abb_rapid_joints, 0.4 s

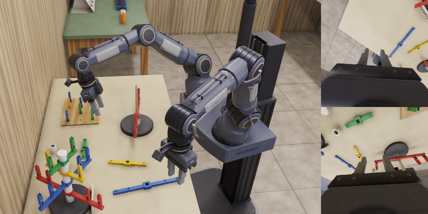R joints -12 57 1 45 -9 95 45, 582 -91 194, -26 14 -96, -49 -87 0, 48. L joints 1 22 -26 72 -9 80 -6, 468 439 271, 0 0 -100, 31 -95 0, 34. Torso joints 505. Base. Camera 818 1098 1071, -32 -74 -59, -92 38 3
T_ROB_R: MoveAbsJ [-11.7,57.5,1.5,44.5,-9.0,95.0,45.0], vmax, fine, tool0;
T_ROB_R: g_MoveTo 47.9;
T_ROB_L: MoveAbsJ [1.3,21.5,-26.1,71.9,-8.9,79.8,-6.0], vmax, fine, tool0;
T_ROB_L: g_MoveTo 33.9;
Set_torso [504.8];
Set_base [0.0,0.0,0.0];

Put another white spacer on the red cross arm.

T_ROB_R: MoveAbsJ [-5.6,64.6,1.2,33.3,3.3,93.9,69.5], vmax, fine, tool0;
